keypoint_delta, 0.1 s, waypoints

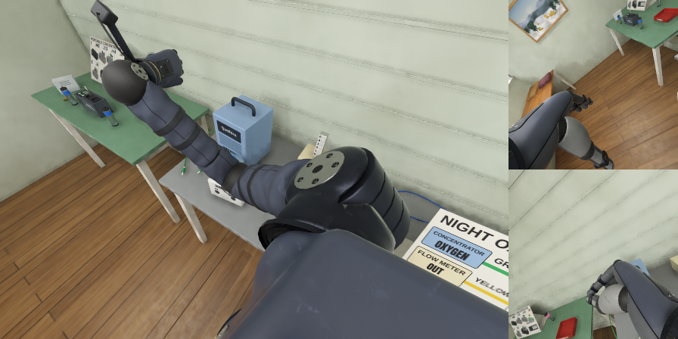R -256 229 560, -58 33 74, 79 1 61, 0, tips 14 44 124, 17 53 126, 7 45 63, -10 43 56, -22 41 51. L -438 269 -60, 0 100 0, 85 0 -53, 96, tips 15 12 123, 21 -106 124, 4 -106 125, -13 -107 122, -28 -104 102. Base. Head -58 50. Camera 791, 0 77 64, 100 0 0

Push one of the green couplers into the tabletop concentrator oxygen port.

R500542483522530504524530501t503516493i502483493m500500500r499500499l500500500 L500500500 B500500500 E501500
